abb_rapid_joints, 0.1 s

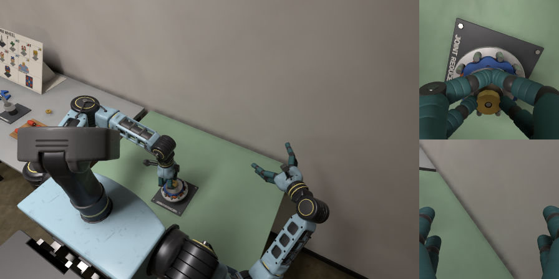R joints 11 27 25 114 87 -78 25, 517 -277 314, 66 72 -20, 72 -55 42, 112, tips 19 -66 131, 19 66 131, -19 66 131, -19 -66 131. L joints 88 34 -103 118 -98 79 106, 364 69 97, 0 0 -100, 94 34 0, 0, tips 18 7 126, 19 -3 124, -19 -19 131, -19 18 130. Torso joints 728. Base. Camera -54 -334 997, 59 31 -75, 50 -87 3
T_ROB_R: MoveAbsJ [11.0,27.0,25.3,114.5,86.9,-77.7,24.5], vmax, fine, tool0;
T_ROB_R: g_MoveTo 111.7;
T_ROB_R: Set_thumb [18.6,-65.9,131.1];
T_ROB_R: Set_index [18.6,65.8,131.2];
T_ROB_R: Set_middle [-18.6,65.8,131.2];
T_ROB_R: Set_ring [-18.6,-65.8,131.2];
T_ROB_L: MoveAbsJ [87.8,33.6,-102.5,118.5,-98.3,78.9,105.7], vmax, fine, tool0;
T_ROB_L: g_MoveTo 0.0;
T_ROB_L: Set_thumb [18.3,7.0,125.7];
T_ROB_L: Set_index [18.6,-2.6,124.1];
T_ROB_L: Set_middle [-18.6,-19.3,130.8];
T_ROB_L: Set_ring [-18.6,18.1,130.5];
Set_torso [728.0];
Set_base [0.0,0.0,0.0];

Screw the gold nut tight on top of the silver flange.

T_ROB_R: MoveAbsJ [10.7,26.8,25.3,114.4,86.9,-77.6,24.1], vmax, fine, tool0;
T_ROB_R: Set_thumb [18.6,-65.8,131.2];
T_ROB_R: Set_index [18.6,65.7,131.2];
T_ROB_R: Set_middle [-18.6,65.7,131.2];
T_ROB_R: Set_ring [-18.6,-65.7,131.2];
T_ROB_L: MoveAbsJ [88.5,32.9,-103.4,116.0,-97.4,78.0,69.4], vmax, fine, tool0;
T_ROB_L: Set_thumb [18.3,-8.6,116.1];
T_ROB_L: Set_index [18.6,20.8,106.7];
T_ROB_L: Set_middle [-18.6,23.4,101.5];
T_ROB_L: Set_ring [-18.6,-23.5,102.2];
Set_torso [730.6];
Set_base [-0.2,0.0,0.0];
